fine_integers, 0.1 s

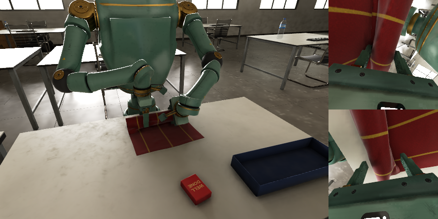R 365 -62 47, -7 0 -100, 100 0 -7, 81. L 367 68 39, -77 0 -64, -64 0 77, 55. Base. Camera 1029 -187 461, -83 27 -48, 31 95 0
36456,-6197,4744,-21900,-21799,846,8076,36673,6837,3928,17002,-16963,-7940,5529,0,0,0

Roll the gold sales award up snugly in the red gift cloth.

36221,-6193,4612,-22564,-22650,-780,8076,36677,6837,3968,16984,-16966,-7943,5191,-16,0,1
